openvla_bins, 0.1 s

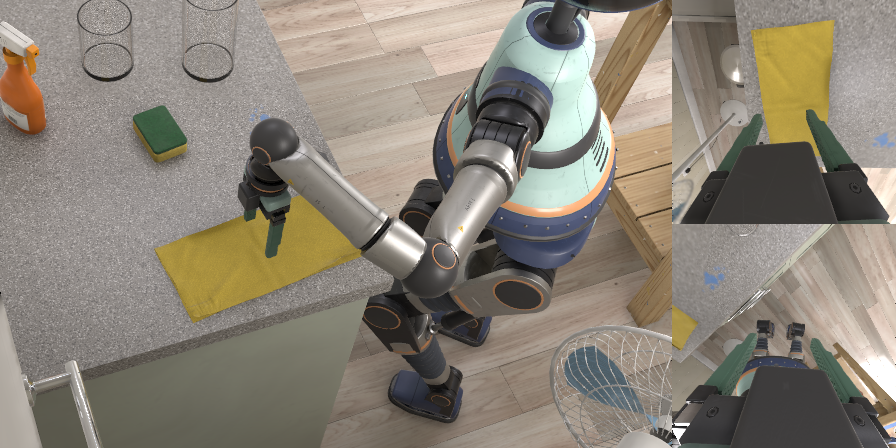R 55 -446 1780, -14 56 82, 38 -73 56, 80. L -120 13 1601, -14 56 82, -48 -76 44, 65. Camera 2359, 14 -56 -82

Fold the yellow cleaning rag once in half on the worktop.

128 128 128 128 128 128 255 139 114 133 127 128 128 236
